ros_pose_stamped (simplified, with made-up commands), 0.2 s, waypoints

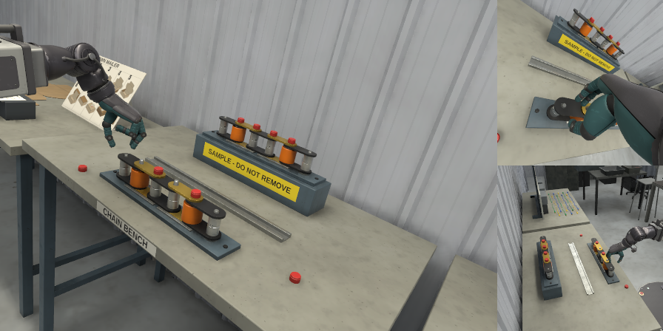R 633 92 976, 0 0 -100, 94 -35 0, 37, tips 14 21 122, 23 73 123, 6 73 123, -8 30 71, -18 31 63. Base. Camera 178 -720 1311, 73 60 -35, 68 -71 21
pose: {position: {x: 0.6333, y: 0.0919, z: 0.9758}, orientation: {x: 0.822, y: 0.570, z: 0.000, w: 0.002}}
gripper: {position: 0.0366}
thumb: {thumb_x: 0.0145, thumb_y: 0.0214, thumb_z: 0.1220}
index: {index_x: 0.0233, index_y: 0.0730, index_z: 0.1226}
middle: {middle_x: 0.0062, middle_y: 0.0730, middle_z: 0.1227}
ring: {ring_x: -0.0080, ring_y: 0.0296, ring_z: 0.0707}
little: {little_x: -0.0177, little_y: 0.0307, little_z: 0.0632}
base: {forward: 0.0000, left: 0.0000, turn_left: 0.000}

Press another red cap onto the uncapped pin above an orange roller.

pose: {position: {x: 0.6125, y: 0.1479, z: 0.9707}, orientation: {x: 0.841, y: 0.541, z: -0.001, w: -0.001}}
gripper: {position: 0.0553}
thumb: {thumb_x: 0.0154, thumb_y: 0.0120, thumb_z: 0.1220}
index: {index_x: 0.0233, index_y: 0.0830, index_z: 0.1225}
middle: {middle_x: 0.0062, middle_y: 0.0831, middle_z: 0.1226}
ring: {ring_x: -0.0081, ring_y: 0.0296, ring_z: 0.0751}
little: {little_x: -0.0175, little_y: 0.0313, little_z: 0.0664}
base: {forward: 0.0000, left: 0.0001, turn_left: 0.000}
